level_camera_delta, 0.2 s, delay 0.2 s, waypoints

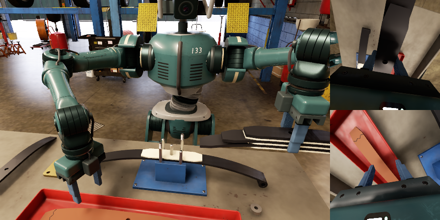R -205 436 406, 0 100 0, 51 0 86, 59. L 283 277 400, 0 100 0, -13 0 -99, 45. Base. Camera 540, 0 45 89, 100 0 0

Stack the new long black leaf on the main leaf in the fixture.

R412491541500535500500 L499491501499499500488 B500500500
